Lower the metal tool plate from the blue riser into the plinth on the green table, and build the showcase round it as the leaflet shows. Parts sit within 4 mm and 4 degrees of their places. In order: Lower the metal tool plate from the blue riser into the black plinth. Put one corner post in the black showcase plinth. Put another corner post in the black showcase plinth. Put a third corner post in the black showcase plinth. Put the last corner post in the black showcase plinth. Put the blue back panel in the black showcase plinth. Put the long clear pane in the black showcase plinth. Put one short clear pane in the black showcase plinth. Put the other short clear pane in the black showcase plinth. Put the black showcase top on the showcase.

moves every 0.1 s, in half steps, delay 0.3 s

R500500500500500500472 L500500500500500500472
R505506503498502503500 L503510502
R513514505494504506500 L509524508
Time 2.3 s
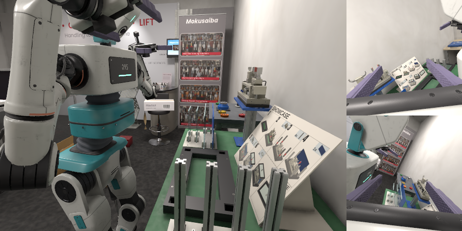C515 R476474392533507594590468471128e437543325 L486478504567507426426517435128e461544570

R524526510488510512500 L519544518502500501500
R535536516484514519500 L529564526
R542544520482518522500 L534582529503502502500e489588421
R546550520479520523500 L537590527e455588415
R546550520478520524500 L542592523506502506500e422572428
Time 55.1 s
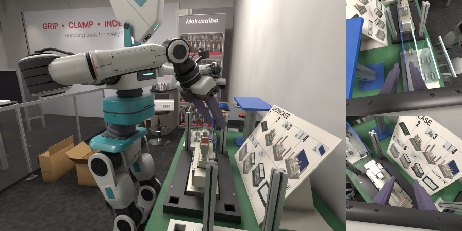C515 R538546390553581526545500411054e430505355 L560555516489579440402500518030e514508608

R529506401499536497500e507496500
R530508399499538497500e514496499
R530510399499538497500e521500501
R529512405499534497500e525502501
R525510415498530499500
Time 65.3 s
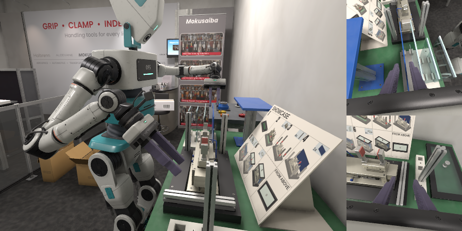C515 R502574371572568487482501402052e387563401 L560555516488579440402500518030e514508608

R488526504
hold
R500502500
hold
hold
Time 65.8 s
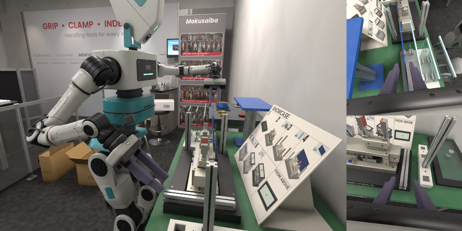C515 R495587373575564486482500402052e379563415 L560555516489579440402500518030e514508608

R507506500
R517514499
R528526496
R535532493
R532530493
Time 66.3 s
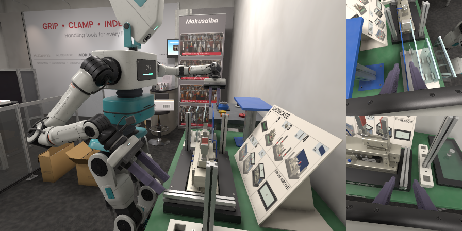C515 R497589373575564486482500402052e381564414 L560555516489579440402500518030e514508608

R525522497501500498460
R518516497503500499460
R514510497500500500460
R507506497500500500463
R502504501
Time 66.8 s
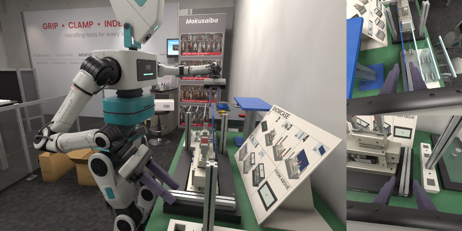C515 R504595372576564487482501402037e387568412 L560555516489579440402500518030e514508608

hold
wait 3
R500496500501500505500
R500484500503500511500
R499474497504500516500
R498466496503500518500
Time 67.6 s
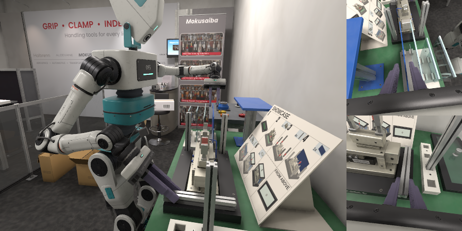C515 R505595371575565487482500402024e389568411 L560555516489579440402500518030e514508608

R498460496503502518500
R498460496503502518500
R499468497503500514500
R501476498501500510500
R500486500500500504500
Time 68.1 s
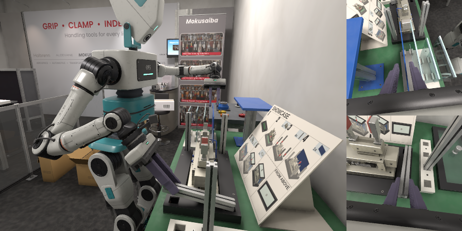C515 R504586370560579489481500402024e397566395 L560555516489579440402500518030e514508608

R500494500
hold
hold
R499492502502502504500
R499482502506506510500
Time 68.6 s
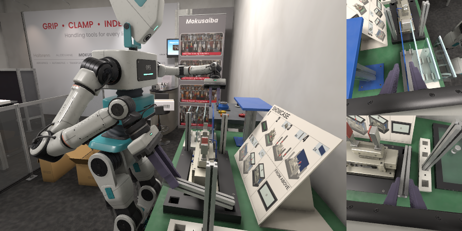C515 R504584370557581489482500402024e401564390 L560555516489579440402500518030e514508608

R498470503508512519500
R495460504510516522500e558456430
R495452504511518525500e556428414
R493450503511518528500e557408413
R492450505512518531500e558406425
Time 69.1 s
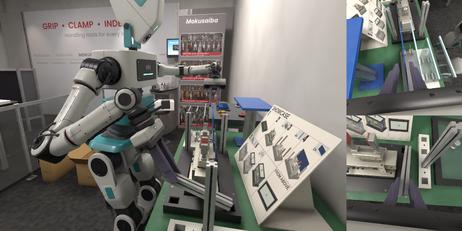C515 R504578371545589490473502404024e410558379 L560555516489579440402500518030e514508608

R492450505513518529500e561416445
R493450503512520526500e559432463
R493454503513522524500e551438472
R495462504515524521500e537436478
R496468502518526517500e520440482
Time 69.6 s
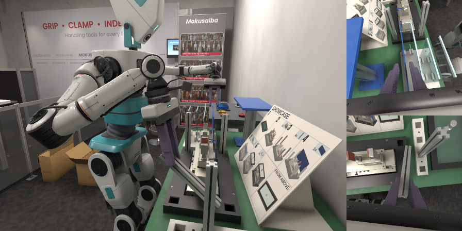C515 R501565372516599495456502410024e427536362 L560555516489579440402500518030e514508608

R499476502518528513500e514450488
R500484500519530511500e505466491
R500490500518530509500e501472494
R500490500519530507500e494474494
R501492498519532507500e491474495
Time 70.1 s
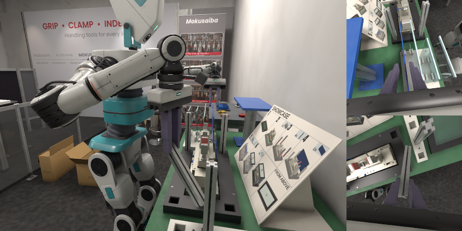C515 R500557373498599512432507427024e434522357 L560555516489579440402500518030e514508608

R501492498519532507500e491472495
R501492498516532508500e493476496
R501492498516532508500
R501492498519530507500
R503492499519530507500
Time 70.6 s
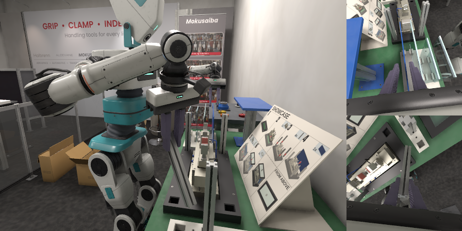C515 R500555372496595530412512453024e432515356 L560555516489579440402500518030e514508608

R503490499518532509500
R503490499520532510500
R503492499520530510500
R503492499518530509500
R504490498518532509500
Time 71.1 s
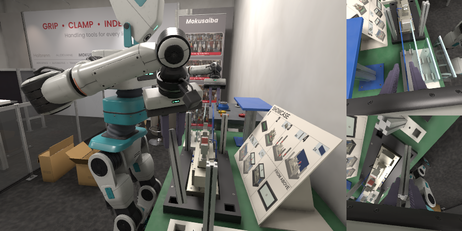C515 R501553372500589546403510480024e431515356 L560555516489579440402500518030e514508608

R504490498518532509500
R504494498516530508500
R504500498515524506500
R502512497510516503500
R501524498506508501500
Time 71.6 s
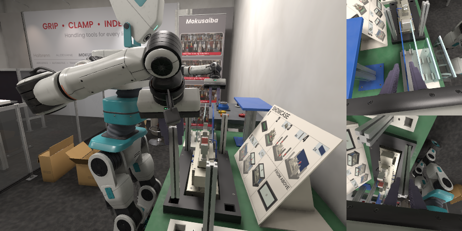C515 R502551371509580560401503511024e428515356 L560555516489579440402500518030e514508608

R500518500
hold
R500500500
hold
hold
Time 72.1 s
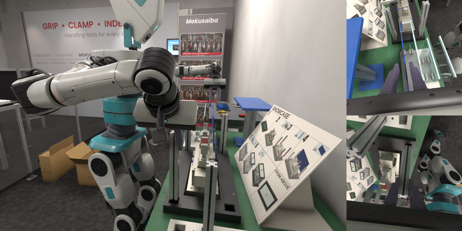C515 R502555371512576563402500519024e425516356 L560555516489579440402500518030e514508608

R500504500
R500510500
R499514502
R499514502
R500512500
R500512500
